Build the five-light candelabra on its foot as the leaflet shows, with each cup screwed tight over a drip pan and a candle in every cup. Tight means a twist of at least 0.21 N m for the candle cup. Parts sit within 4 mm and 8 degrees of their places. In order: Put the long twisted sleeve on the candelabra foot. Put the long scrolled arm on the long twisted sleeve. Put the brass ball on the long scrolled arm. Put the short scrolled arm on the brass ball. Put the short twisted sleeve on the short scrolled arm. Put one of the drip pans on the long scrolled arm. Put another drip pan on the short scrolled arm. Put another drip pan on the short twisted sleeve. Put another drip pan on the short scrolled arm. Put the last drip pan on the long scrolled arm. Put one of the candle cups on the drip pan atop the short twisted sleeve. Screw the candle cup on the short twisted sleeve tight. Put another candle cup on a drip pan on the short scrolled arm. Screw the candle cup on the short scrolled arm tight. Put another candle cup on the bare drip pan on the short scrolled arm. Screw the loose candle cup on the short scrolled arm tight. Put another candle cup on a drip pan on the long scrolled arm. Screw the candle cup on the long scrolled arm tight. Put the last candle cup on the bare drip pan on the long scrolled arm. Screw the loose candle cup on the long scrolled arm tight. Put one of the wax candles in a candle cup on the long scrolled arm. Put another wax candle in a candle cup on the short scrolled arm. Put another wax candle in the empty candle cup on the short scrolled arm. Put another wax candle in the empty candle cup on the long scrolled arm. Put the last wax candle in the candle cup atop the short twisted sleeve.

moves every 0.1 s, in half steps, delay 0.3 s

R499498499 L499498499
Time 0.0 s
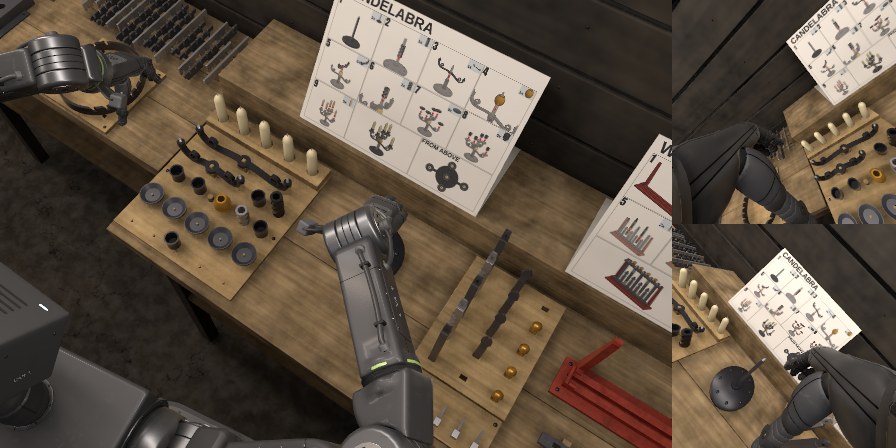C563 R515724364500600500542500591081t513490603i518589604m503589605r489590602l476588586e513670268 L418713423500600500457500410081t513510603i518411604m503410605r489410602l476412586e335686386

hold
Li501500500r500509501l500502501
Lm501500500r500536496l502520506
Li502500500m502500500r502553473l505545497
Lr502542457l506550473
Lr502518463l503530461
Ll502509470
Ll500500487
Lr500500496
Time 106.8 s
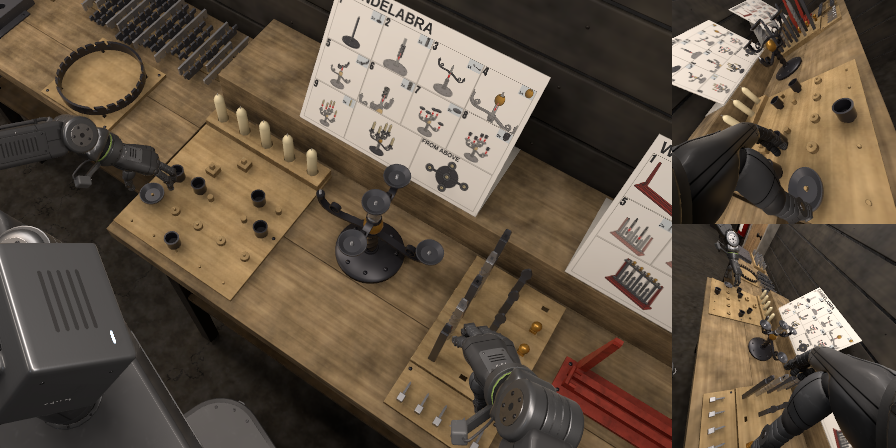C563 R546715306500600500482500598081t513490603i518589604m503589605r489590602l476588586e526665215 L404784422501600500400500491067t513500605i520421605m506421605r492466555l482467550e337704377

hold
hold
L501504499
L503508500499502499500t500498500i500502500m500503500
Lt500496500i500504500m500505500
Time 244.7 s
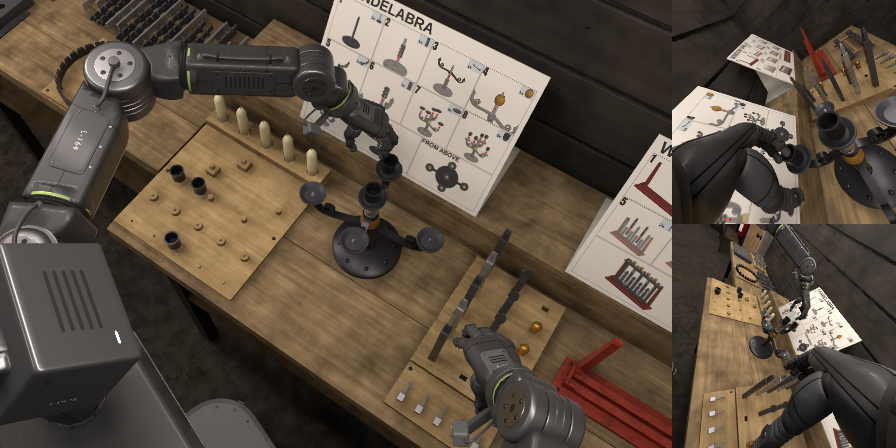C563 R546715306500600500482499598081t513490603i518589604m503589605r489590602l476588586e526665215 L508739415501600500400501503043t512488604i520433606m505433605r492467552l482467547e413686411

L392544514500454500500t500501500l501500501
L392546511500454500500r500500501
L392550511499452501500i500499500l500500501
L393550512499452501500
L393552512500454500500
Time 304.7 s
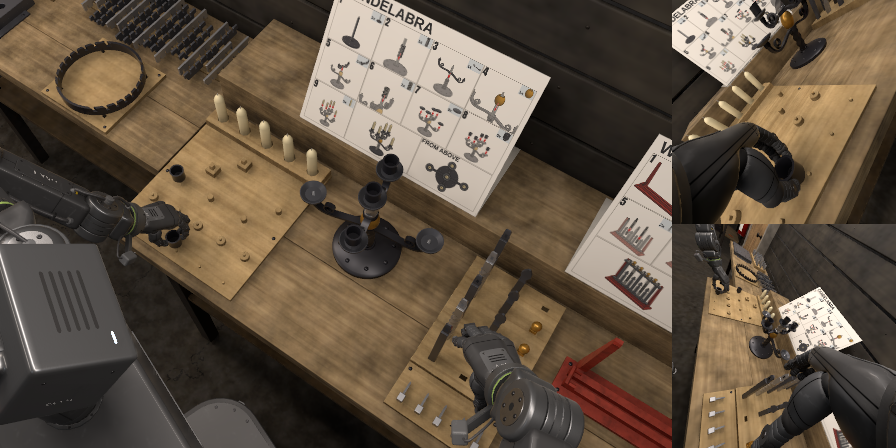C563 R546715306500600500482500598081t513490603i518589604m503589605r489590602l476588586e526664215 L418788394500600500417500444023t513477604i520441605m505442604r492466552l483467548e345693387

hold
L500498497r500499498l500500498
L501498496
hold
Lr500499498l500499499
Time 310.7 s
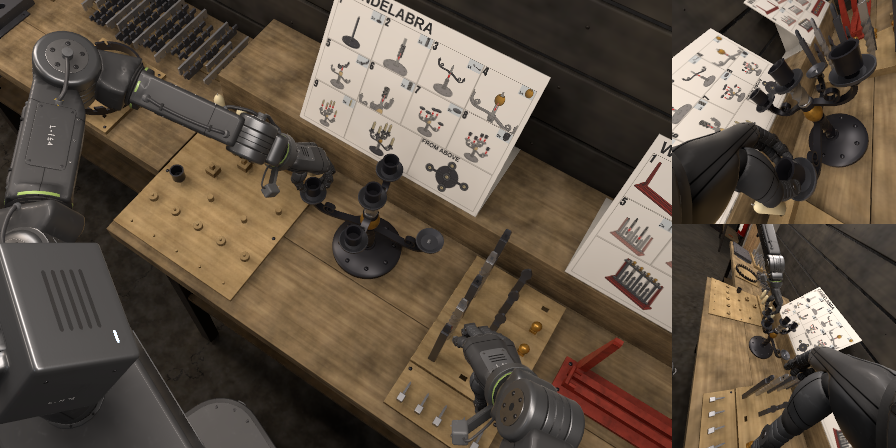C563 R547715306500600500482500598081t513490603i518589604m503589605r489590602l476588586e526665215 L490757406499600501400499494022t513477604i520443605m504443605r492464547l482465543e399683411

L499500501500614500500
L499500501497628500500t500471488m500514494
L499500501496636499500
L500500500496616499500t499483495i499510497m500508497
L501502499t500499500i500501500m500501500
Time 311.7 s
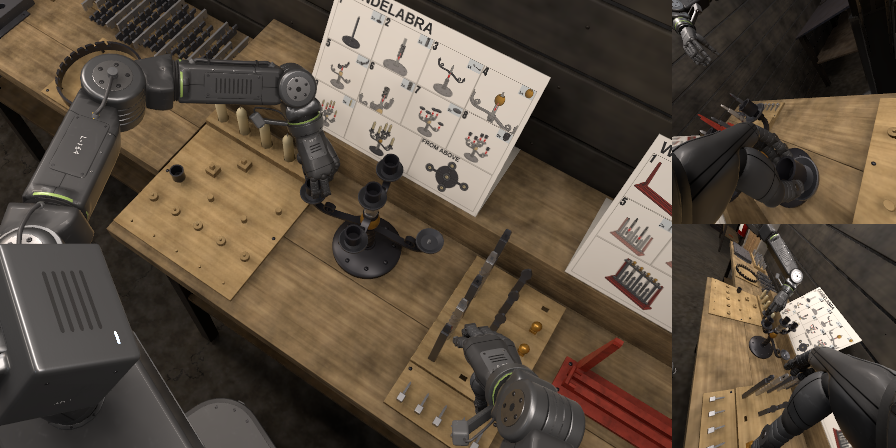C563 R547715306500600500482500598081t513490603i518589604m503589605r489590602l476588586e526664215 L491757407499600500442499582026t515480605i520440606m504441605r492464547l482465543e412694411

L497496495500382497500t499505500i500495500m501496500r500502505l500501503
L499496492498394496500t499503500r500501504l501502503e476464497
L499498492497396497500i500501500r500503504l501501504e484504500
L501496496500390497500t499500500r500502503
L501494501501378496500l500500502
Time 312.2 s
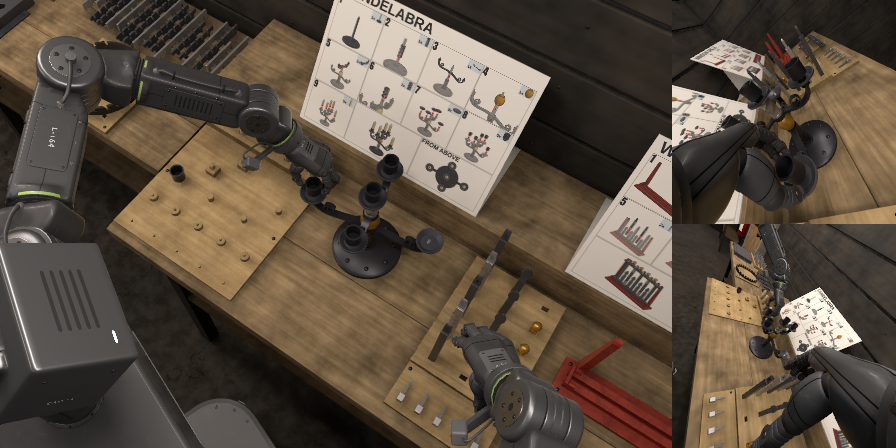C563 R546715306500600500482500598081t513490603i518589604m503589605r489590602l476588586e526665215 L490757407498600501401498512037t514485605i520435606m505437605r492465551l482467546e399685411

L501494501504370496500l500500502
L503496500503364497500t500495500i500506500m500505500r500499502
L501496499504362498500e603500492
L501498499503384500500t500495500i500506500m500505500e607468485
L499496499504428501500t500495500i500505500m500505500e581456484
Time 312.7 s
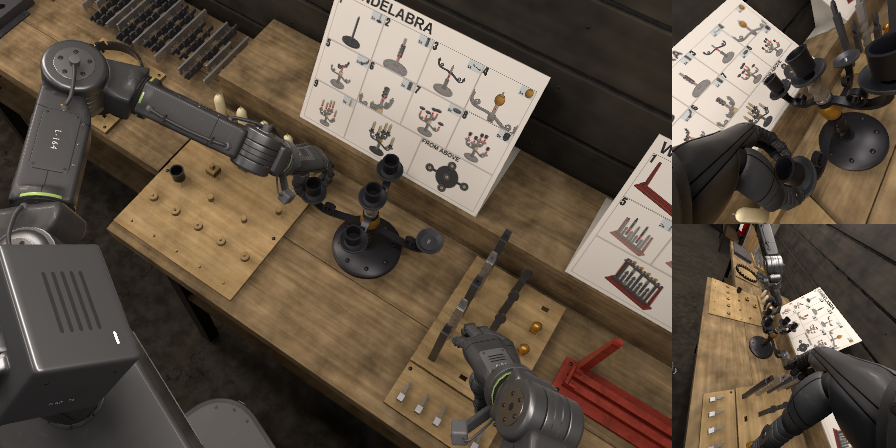C563 R546715306500600500482500598081t513490603i518589604m503589605r489590602l476588586e526665215 L490757407500600498429499429034t513484605i520438606m505438605r492467555l482467550e404690412

L497496500504490501500t500499500i500502500m500501500
L494498500501556501500t501489497i499506498m500505498r500500499l500500499e463484505
L494498500500604503500t502477492i498511496m499511495r500500497l500500498
L494498500500628500500t502473490i498513496m499512495l501500498
L494498500500632500500t502470488i498515495m500514494r500500497l501500498
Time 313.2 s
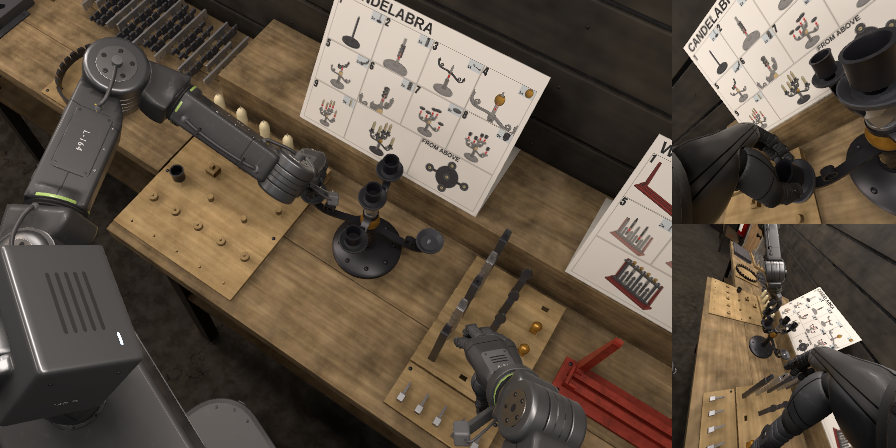C563 R547715306499600500482499598081t513490603i518589604m503589605r489590602l476588586e526665215 L491757406500600500461500408024t513480605i520444606m505442605r492466556l482467550e415684410

L494498500500626500500t501471488m500514494l501500498e434510503
L496498502499618499500t500473489r500500498l500500498
L497498503500608497500t499475490i498514495m500513495r500500498l500500498
L499498504498602496500t499477491i499513495m500512495r500500498l500500498
L499498504500602497500t498478492i499512496m500511496r500500498
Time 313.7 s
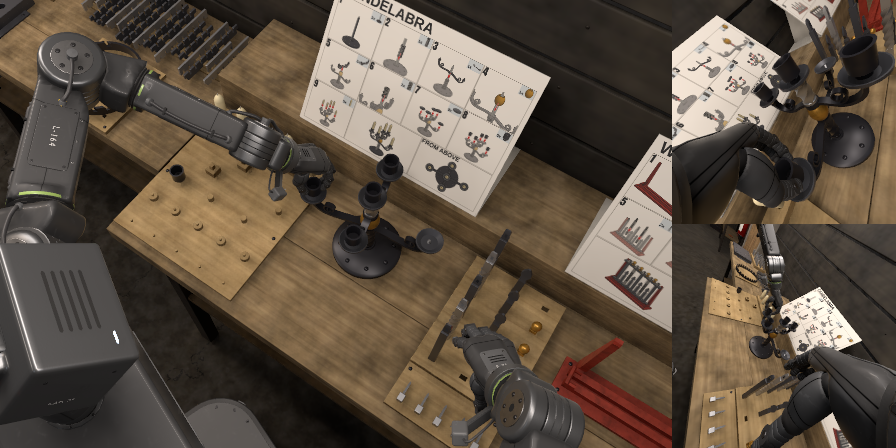C563 R547715306499600500482500598081t513490603i518589604m503589605r489590602l476588586e526664215 L490757406498600500402498478021t515477604i520444605m505443605r492466551l483467547e399685411

L500498503498612496500t498479492r500499498l500499498
L500498503497626497500
L501498501496636496500t498479493
L501498501494628498500t498485496i498508498m500508498e596532489
L501496499497584497500t499496499i499502499m500502499
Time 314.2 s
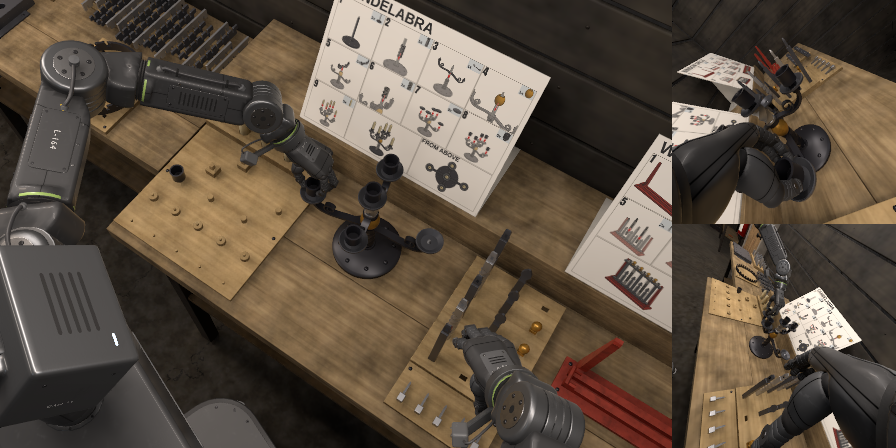C563 R546715306500600500482499598081t513490603i518589604m503589605r489590602l476588586e526664215 L490757407498600501417498556022t515478604i521444605m505443605r492466548l482466544e403691412

L501496499499528499500t500501500i500499500m500499500
L500498500500460500500t500501500
L499498499500408500500t499501500i500499500m500498500e431482508
L496498499500378500500t499501500i500498500m500497500
L497496497500370497500t499506500i500495500m500494500r500500502l500500501e429452501
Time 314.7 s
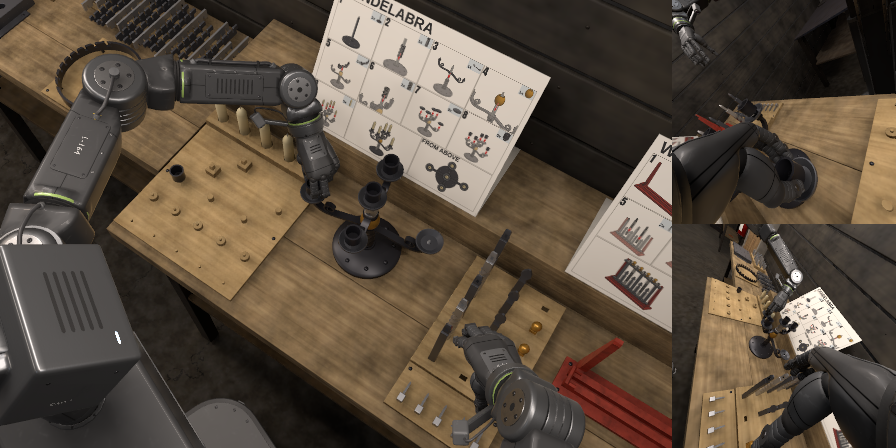C563 R547715306500600500482500598081t513490603i518589604m503589605r489590602l476588586e526665215 L491757407499600501446499584026t515480604i521442605m505441605r492466548l482466544e413695411

L498496496498378496500t499505500i499495500m500496500l500500503
L500496494498392496500t498503500m500498500r499500504l500501502e473460497
L498496493498398496500i499499500l500501504e483488498
L500496494500396497500r500500502
L501496499501390496500r500500502l500500503
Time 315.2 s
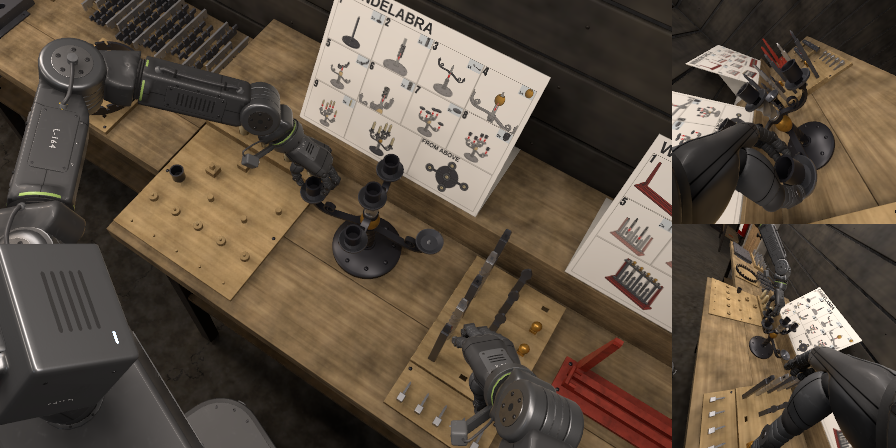C563 R546715306500600500482500598081t513490603i518589604m503589605r489590602l476588586e526665215 L490757407498600500401498517036t514485604i520436605m505436605r492466551l482466546e399686411

L501496501503380497500
L501496501503370497500t500498500i500502500m500502500r500500502
L503496500501364499500t500495500i500505500m500504500e599500494
L501498499503368500500m500504500e618470484
L499496499504404501500t500496500i500505500m500504500
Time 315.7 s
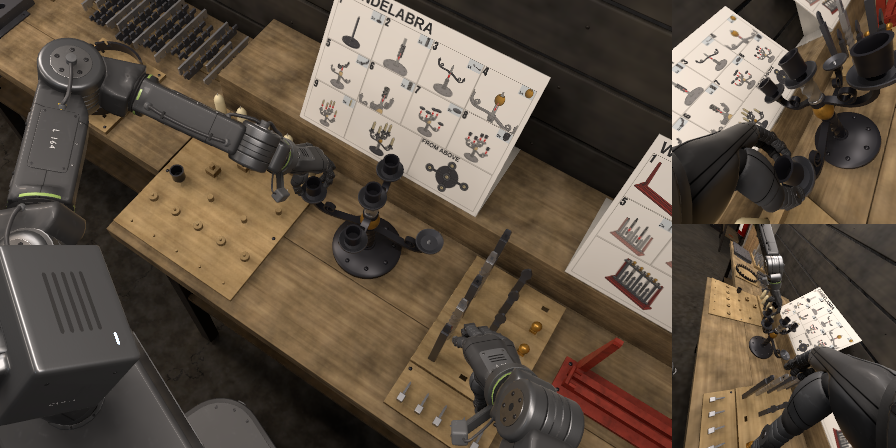C563 R546715306500600500482500598081t513490603i518589604m503589605r489590602l476588586e526665215 L490757407499600499422499437036t513485604i520437605m505437605r492466554l482467549e403689412

L497496500504448501500t500496500i500504500m500504500
Lt500497499i500502499m500501499
Lt501484496i499507498m500507498r500500499l501500499
Lt502473490i499512496m500512495r500500498l501500498
L496500499501504501500t503470488i498515496m500514495e504490498
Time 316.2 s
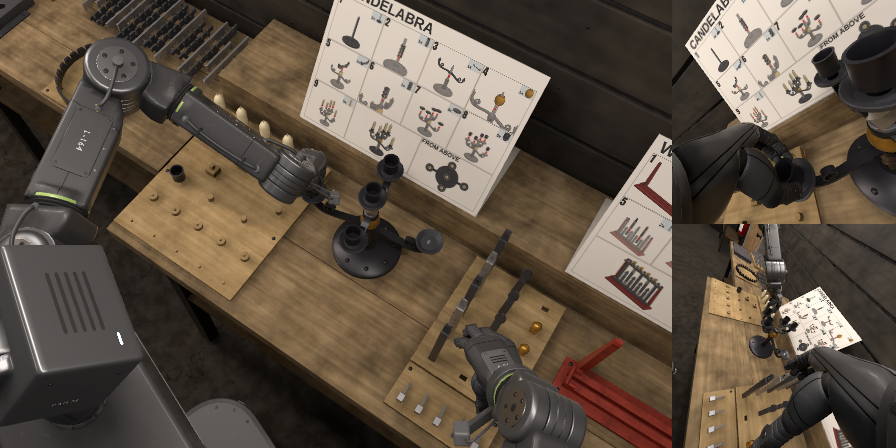C563 R547715306500600500482500598081t513490603i518589604m503589605r489590602l476588586e526665215 L491757407501600500474500403025t513480604i520442605m505441605r492466555l482467550e418685409

L497500500501542501500t503470487i498516495m500515494r500500498l500500498e476480503
L497498500500586500500r500500498l500500498
L497498500499620501500r500500498
L496500499500632500500t502471488r500500498l501499498e406516510
L494500500499630499500t502473489i498514496m499514495r500500498
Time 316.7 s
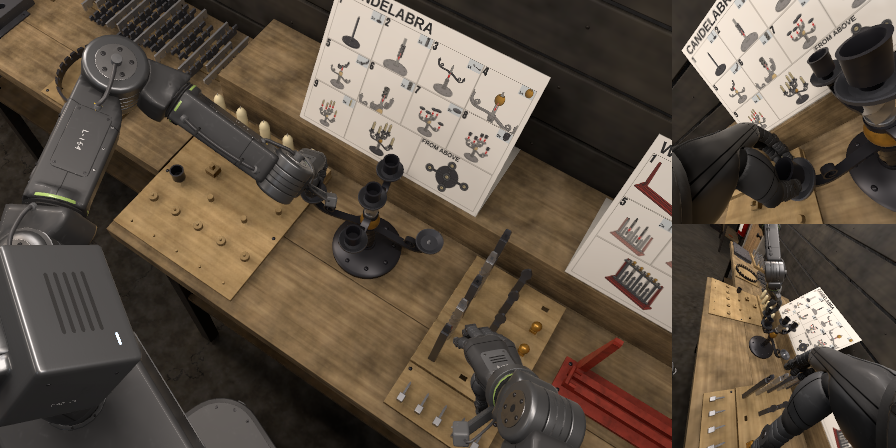C563 R547715306499600500482499598081t513490603i518589604m503589605r489590602l476588586e526665215 L491757406500600500454500411022t514477604i520444605m506442605r492466552l482467547e414683410

L496500499499622499500t501474490r500500498l500500498
L497500500500612497500t501475490i498513496m499513495r500500498l500500498
L499500501500602497500t501477491r500499498e490518502
L499498504500596497500t502477492i498512496m500512496l500499499
L499500504499602499500t501478492
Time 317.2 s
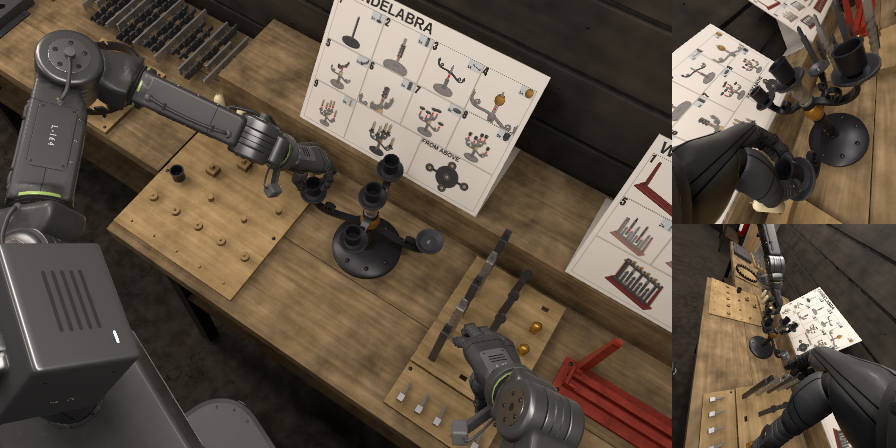C563 R547715306499600500482500598081t513490603i518589604m503589605r489590602l476588586e526665215 L490757406498600500401498485022t513477604i520444605m505442605r492466549l482466544e400683411

L500500503497618497500r499499499
L500500500496630496500l500499500
L501498499494636498500t499476491i497513496m500512496
L501498499494612498500t499488496i499507498m500506498
Lt500501500i501500500m500501500r501500500l500501500
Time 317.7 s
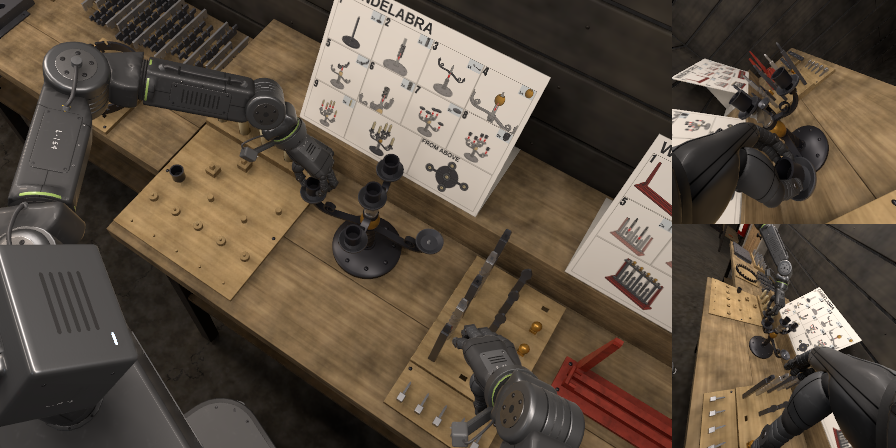C563 R546715306500600500482499598081t513490603i518589604m503589605r489590602l476588586e526664215 L490757407498600501422498562022t515477604i521444605m505442605r491465547l482465543e404692412

L501500499500500500500i500499500m500499500e508496499
L499500499501436501500t499501500i500498500m500498500e454480507
L496498499503392500500t499501500i500498500m500497500
L496498499501372499500t499501500i500497500m500497500
L496496499500372497500t499505500i499495500m500496500r500501503l500500502
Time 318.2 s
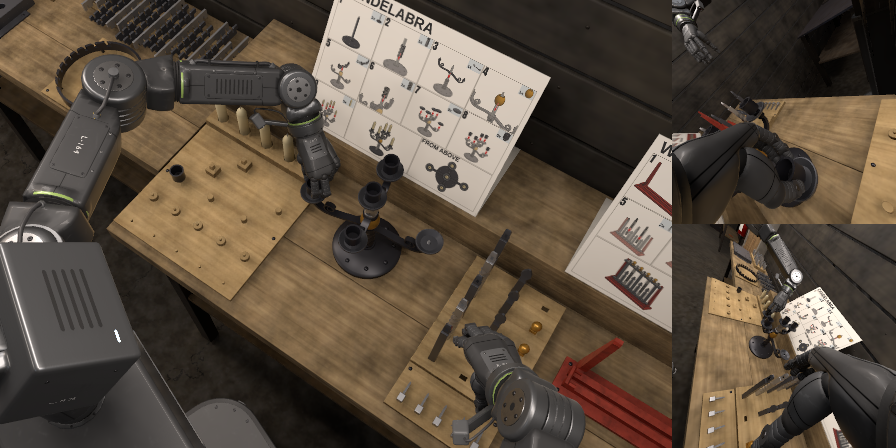C563 R547715306500600500482500598081t513490603i518589604m503589605r489590602l476588586e526665215 L491758407498600501439498580027t515480604i521441605m505441605r492464547l482466543e411694411

L498496496498384496500t498505500i499495500l500501503
L500496494498394496500t498503500i499498500r500502504l501502503e477478499
L501496493500394497500r499501505l501501504
L501496496503388497500
L503496500504380496500
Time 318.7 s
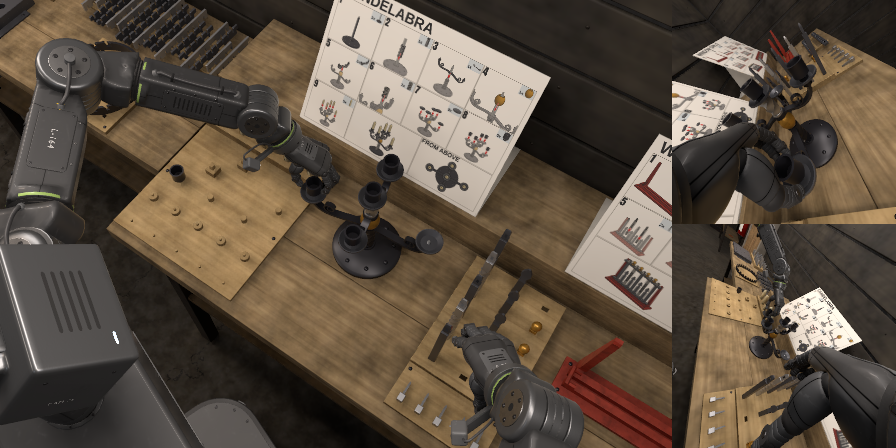C563 R546715306499600500482500598081t513490603i518589604m503589605r489590602l476588586e526665215 L490758407498600500400498502036t513485604i520436605m505437605r492466551l482467546e398687411

L501496501504372496500r500500502l500500501
L501496501504368496500t500495500i500505500m500504500l500500502e583510496
L501498499504364498500l500500501e611482489
L500496500506388500500i500505500m500504500e608464484
L500496500504434501500t499497500i500505500m500504500e576462484
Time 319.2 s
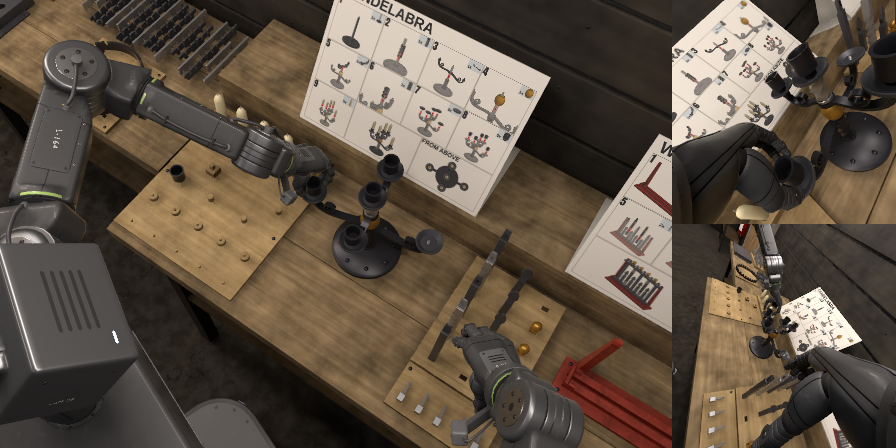C563 R546715306500600500482500598081t513490603i518589604m503589605r489590602l476588586e526665215 L490758407499600499431499428034t513484604i520437605m505437605r492467555l482467549e405690412

L497496500503498503500t499497500i500505500m500504500
L494498500501562501500t500499500i500501500m501500500e458486505
L494498500499606501500t502488497i499505498m500505498r500500499l500500499
L494498500500630500500t502476492i498511496m500511496r500500497l500500498
L496498499500632500500t502470487i498516494m499514494l501500498e414516507
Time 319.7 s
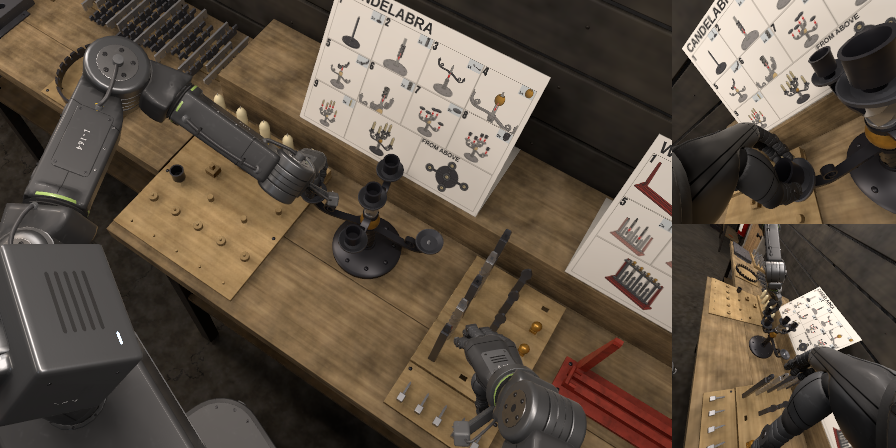C563 R547715306499600500482499598081t513490603i518589604m503589605r489590602l476588586e526665215 L491757407500600500459500409026t513480605i520443606m505441605r492467556l482467550e415684410

L497498500500624500500t501472488i498516495r500500497l501499498
L497498500499616499500t501472488i498517495m500515494l501499498
L499498501500608497500r500500498l500500498
L499496504498602496500r500500498l500500498
L499498504500602497500
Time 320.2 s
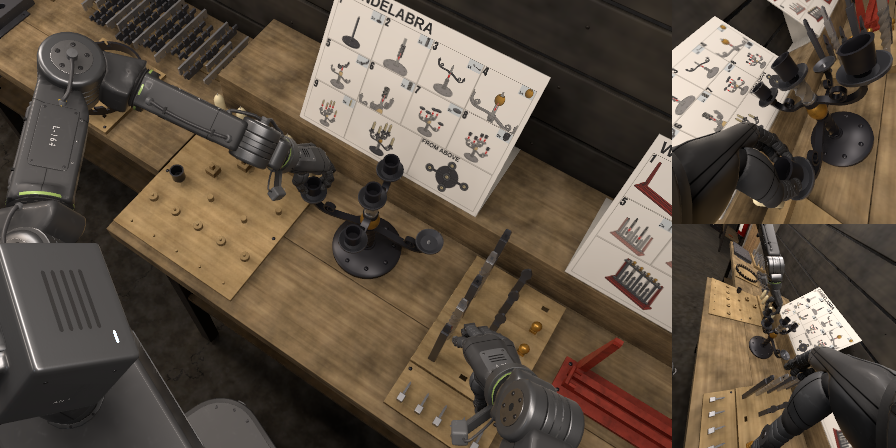C563 R546715306500600500482500598081t513490603i518589604m503589605r489590602l476588586e526665215 L490758406497600500402497479021t514476604i520443605m504442604r492466552l482466547e400684411

L500498503499614499500t501474490i498515495m500514495r500500498l500500498
L500498500497628497500t500475490r500499498l500499498
L500498500494636498500t500476491m500513495
L501498499494624498500t500484495i498509497m500509497e593532489
L500498497496580499500t500496499i499502499m500502499r500501501l500501501
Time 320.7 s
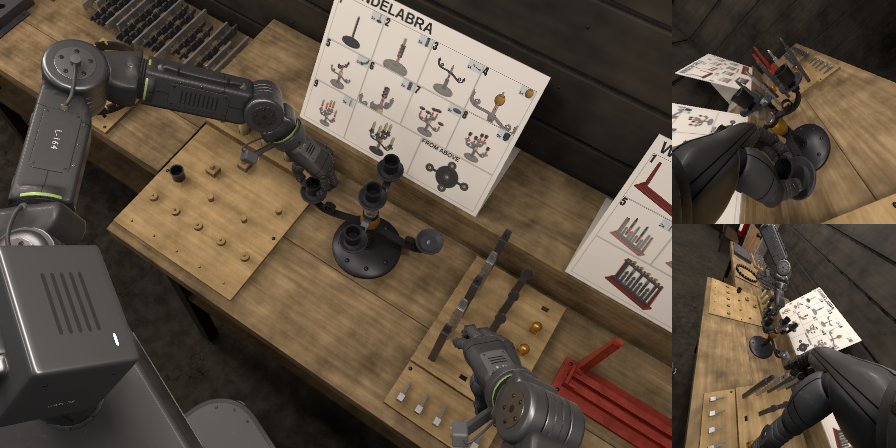C563 R546715306500600500482499598081t513490603i518589604m503589605r489590602l476588586e526665215 L490757407498600502419497558022t514477604i521443605m505442605r492466549l482466544e404691412

L500496497499522499500t500501500i500499500m500499500
L499498499500454500500i500499500m500498500
L497498497500404500500t499501500i500498500m500498500e430480510
L496498499501374499500t499501500i500497500m500497500
L497498497501370499500t499506500i500495500m500495500r500500501l500500501
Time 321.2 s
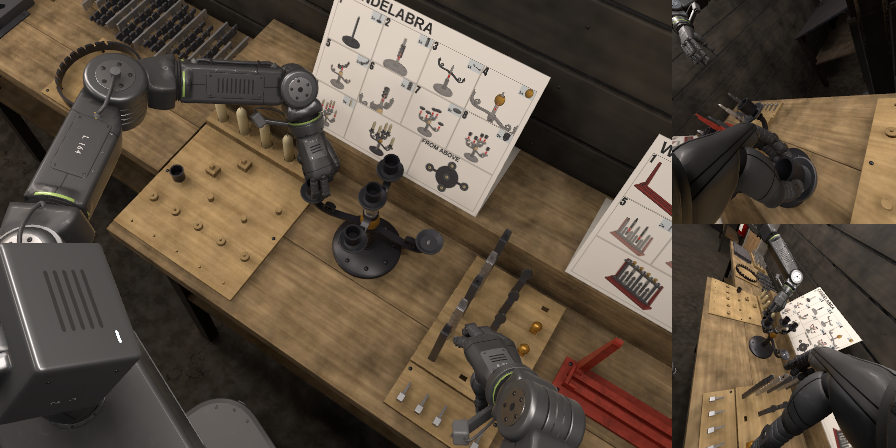C563 R547715306500600500482500598081t513490603i518589604m503589605r489590602l476588586e526665215 L491758407499600501445499583026t515480604i521441605m505441605r492467549l482467544e412694411

L498496496500380497500r500500503l501501502
L500496494498394496500t499504500i499498500l501500504
L500496494498398496500t499501500m500500501e482496500
L500498494500390497500r500500502
L501496499503380497500m500501500l500500502
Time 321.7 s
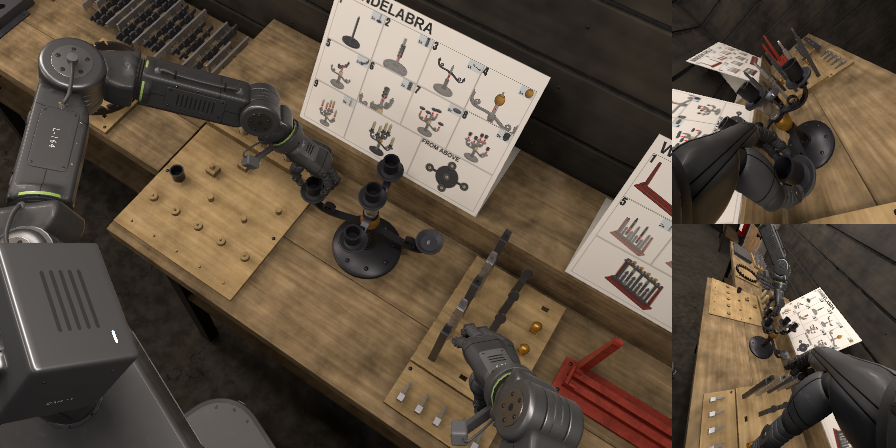C563 R546715306500600500482500598081t513490603i518589604m503589605r489590602l476588586e526664215 L490758407497600501401497515037t514485604i520436605m505436605r492467552l482467547e399686411

L501496501504370496500r500500502
L503496503504366496500t500496500i500504500m500505500r500499502
L501496501505362497500t500495500i500505500e597506493
L501498499504376498500i500505500m500505500e612472485
L499496499504418501500t500496500i500505500m500505500
